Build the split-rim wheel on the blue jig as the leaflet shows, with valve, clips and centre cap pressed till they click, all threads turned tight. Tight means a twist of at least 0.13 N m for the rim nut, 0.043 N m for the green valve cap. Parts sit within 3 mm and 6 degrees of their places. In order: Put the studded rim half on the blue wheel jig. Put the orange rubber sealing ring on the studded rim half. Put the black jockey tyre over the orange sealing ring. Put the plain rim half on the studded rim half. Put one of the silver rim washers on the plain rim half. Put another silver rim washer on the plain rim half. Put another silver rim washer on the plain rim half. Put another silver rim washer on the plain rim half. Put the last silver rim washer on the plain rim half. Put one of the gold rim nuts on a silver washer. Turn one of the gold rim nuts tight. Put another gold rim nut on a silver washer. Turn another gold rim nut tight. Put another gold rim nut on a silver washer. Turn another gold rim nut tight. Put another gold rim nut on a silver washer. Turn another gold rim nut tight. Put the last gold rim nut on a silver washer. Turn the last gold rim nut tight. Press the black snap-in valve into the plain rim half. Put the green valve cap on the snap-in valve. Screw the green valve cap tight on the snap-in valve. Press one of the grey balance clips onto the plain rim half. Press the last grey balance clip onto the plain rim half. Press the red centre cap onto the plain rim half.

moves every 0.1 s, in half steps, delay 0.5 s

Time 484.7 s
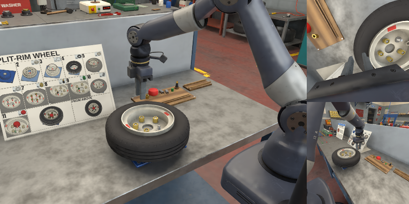C529 R488616479500600499548499412028e550521437

R508528577500486500500
R505540566503488500500
R503548553503490500505
R502548536501492502500
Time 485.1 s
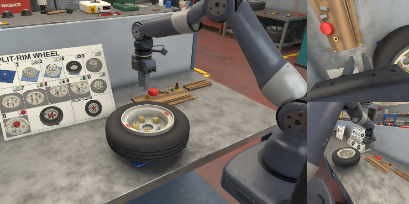C529 R489618498500600499559499419025e548528446

R502540519501496502497
R500520507
hold
R502498499500500500500
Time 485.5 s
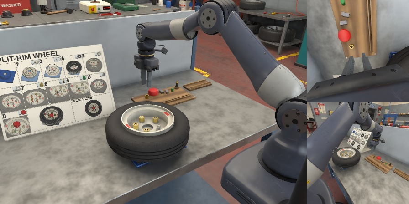C529 R491624515500600499567499426025e546539457

hold
hold
hold
hold
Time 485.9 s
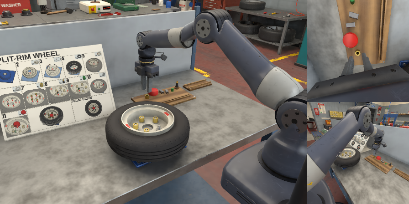C529 R491633521500600499570500428027e545546461

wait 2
R504508499
R506518498
R506520498
R504518499
R503516500
R503516500
R500514500
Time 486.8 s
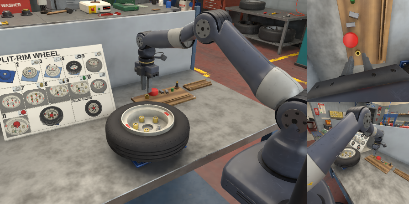C529 R491634521500600499570500428027e545547461

R500512500
R500506500
hold
hold
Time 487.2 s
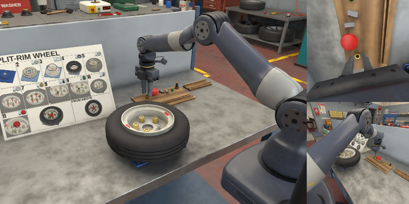C529 R492638521500600499570499428027e544548462

R503498500500500500473
hold
hold
hold
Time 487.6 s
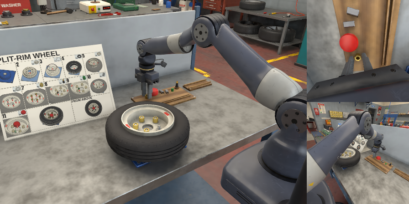C529 R491641521500600499570499428027e544550463

hold
hold
hold
hold
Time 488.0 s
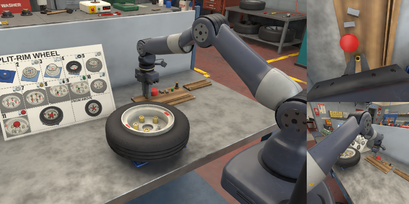C529 R491641521500600499570499428017e544550463

R502476496500496500500
R502450493500488500500
R504430479500464500500
R505426464500438500500
R510434450500420500500
R514448442500412500500
R514462442500410500500
R512470446500410500500
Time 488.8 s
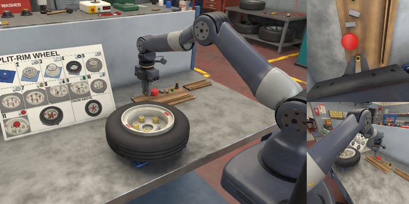C529 R491636521500600499573499431016e545547461

R509474446499410498500
R509478446499410498500
R508482444498408501500
R507484447498408501500
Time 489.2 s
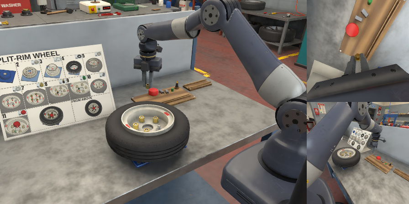C529 R493622511500600500598500481016e548534453

R510486450500410500500
R513488448500410500500
R515490446500408500500
R513492448500408500500
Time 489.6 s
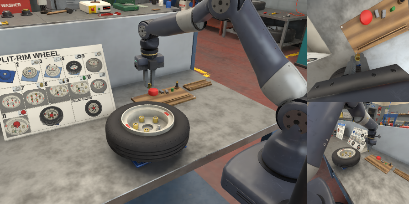C529 R494617498501600500588499547016e552525445

R513494448500410500500
R510498447500410500500
R510498447500408500500
R509498448500408500500
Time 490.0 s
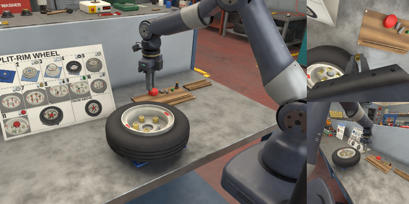C529 R496614485500600500530500595016e556517436

R511498449500410500500
R513500448499410498500
R512500446500410500500
R509498446500410500500
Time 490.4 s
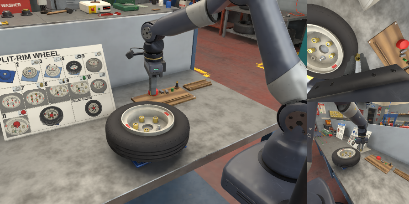C529 R498613475500600500470499596016e558513432

R510498447498408501500
R509500448498410501500
R510502447500410500500
R512504446500410500500
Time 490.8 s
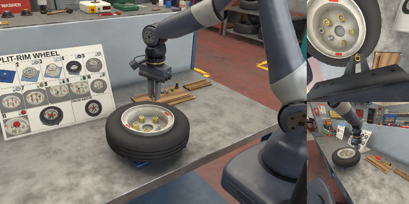C529 R500614464500600500416500554016e561510426

R511506449500412500500
R509508453500418500500
R508510464498436501500
R508512477498458501500
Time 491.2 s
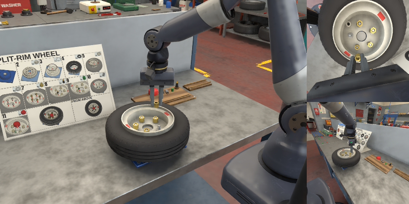C529 R502614451500600500402500481016e564506419

R504508489500480500500
hold
hold
R501498502
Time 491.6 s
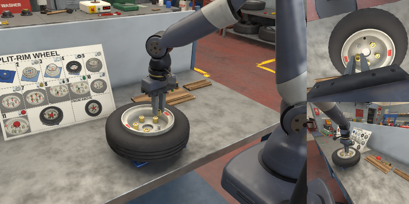C529 R504615441500600500428500431016e566505415

hold
hold
hold
hold
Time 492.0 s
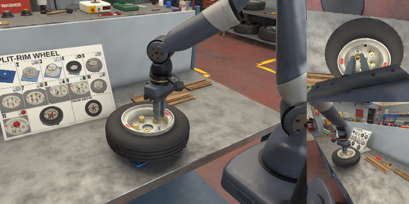C529 R504617438500600500443500418016e566505414

hold
R500508500
R500518500
R500522500
R501518502
R501510502
hold
R503500500
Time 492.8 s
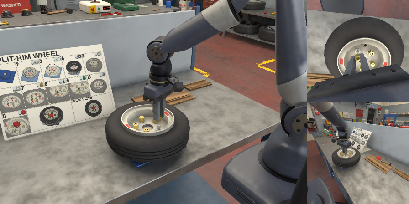C529 R504618438500600500443500418016e565505414

hold
hold
hold
hold
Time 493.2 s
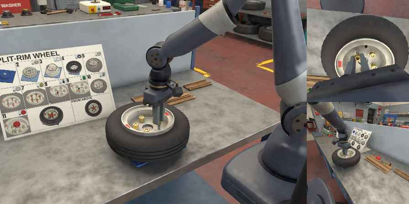C529 R504622438500600500443500418016e562507415

hold
R502498499
R503500498
R503506498
R503514500
R503516500
R503512500
R500508500
R500502500
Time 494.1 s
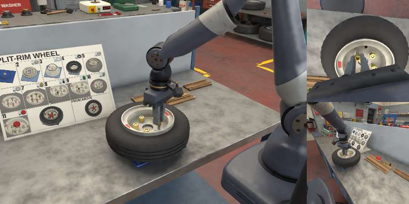C529 R504622438500600500443500418016e562507415

hold
hold
R500500500500546500500
R501500502500592500500
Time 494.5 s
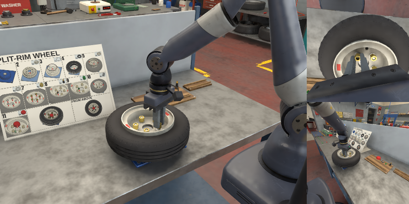C529 R504625438500600500443500418016e561507416

R501500502500610500500
R503500500500612500500
R503500500500610500500
R504500502500612500500
R503500500500612500500
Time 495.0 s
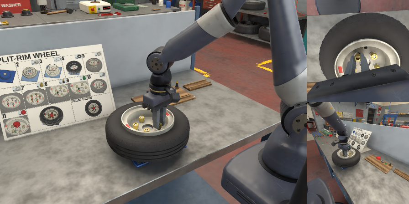C529 R505625438500600500426500433016e560508416

R504500499500612500500
R504500499500610500500
R504500499500610500500
R506500498500610500500
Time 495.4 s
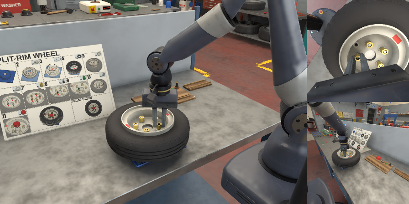C529 R504626437500600500401500510016e561508416

R506500498500610500500
R504502499500612500500
R503502498499612498500
R503502498499610498500
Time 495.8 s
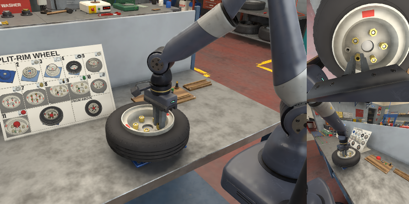C529 R504626437500600500441500581016e561507416

R503502498500612500500
R503502498500612500500
R502502496498610501500
R502500496498610501500
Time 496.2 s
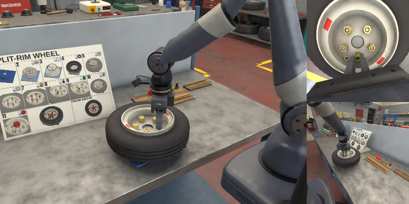C529 R504626437500600501520499598016e561507416

R500500497500612500500
R500500497499610498500
R500500497498610501500
R502500499498610501500
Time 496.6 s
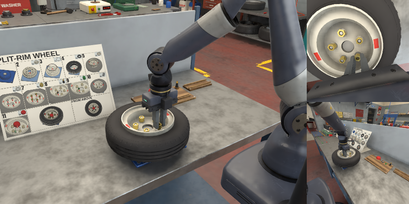C529 R504626438500600500586500551016e561507416

R502500499498612501500
R502500499500612500500
R502500499500610500500
R502500499500610500500
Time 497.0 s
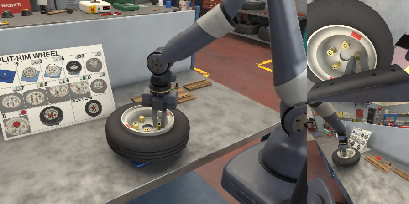C529 R504626438500600500592500460016e561508416

R502500499500602500515
R502500499500564500507
R502500499500524500500
hold
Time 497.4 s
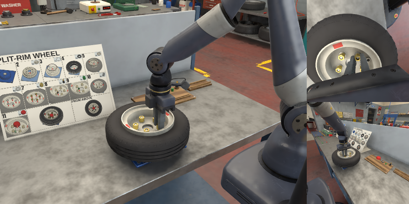C529 R504626438500600500541500409016e560508416

R501498502500490500500
R503500500498448501500
R504500499498406501500
R504498499501386502500
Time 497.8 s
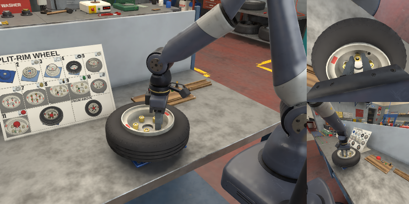C529 R504626437500600500483500401023e560508416

R502498499501382502500
R500498500500380500500
R501498502500380500500
R501498502500382500500
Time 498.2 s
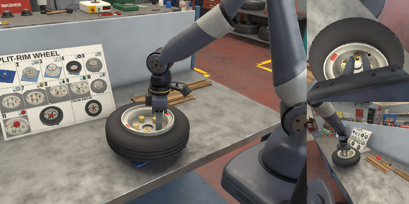C529 R504626437500600499520499402023e560508416

R501498502500382500500
R503500500500380500500
R503500500500380500500
R503498500500382500500
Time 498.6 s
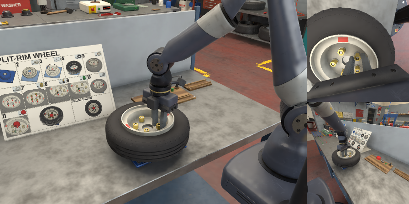C529 R504626437500600500583500445023e560508416

R503498500500380500500
R503498500500382500500
R502498499500382500500
R500498500500380500500
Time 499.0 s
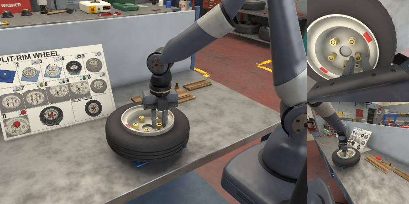C529 R504626437500600500595500530023e560508416

R500500500500380500500
R503500500500382500500
R503498500500382500500
R503498500500380500500
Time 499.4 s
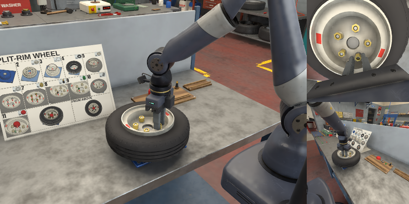C529 R504626437500600500536500593023e561508416

R502498499500380500500
R502500499500382500500
R503498500500382500500
R501498502500380500500
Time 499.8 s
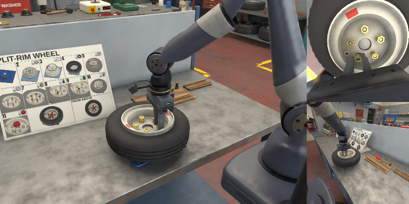C529 R504626437500600500449500586023e560508416

R501498502498388501488
R503500500498432501500
R503500500501474502500
R500498500501496502500
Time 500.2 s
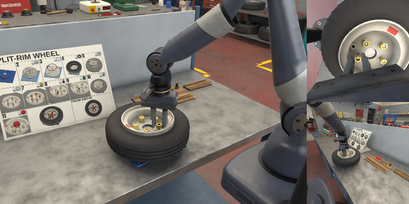C529 R504626437500600500401500514023e560508416

hold
R500498500500502500493
hold
hold
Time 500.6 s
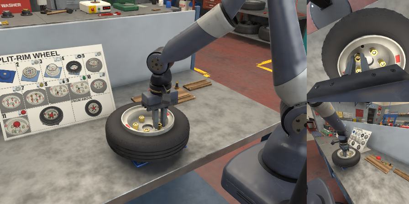C529 R505626437500600499413500452017e560508416

R499498498500550500500
R499500498500600500500
R500500500500618500500
R500500500501622502500
R502500499501620502500
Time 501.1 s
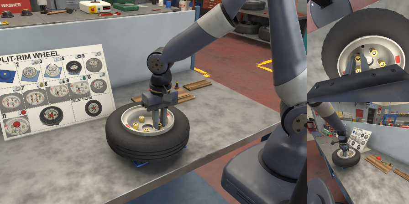C529 R505626437500600500413500451016e561508416

R503500500500620500500
R504500499498620501500
R504500499498620501500
R503500498499620498500
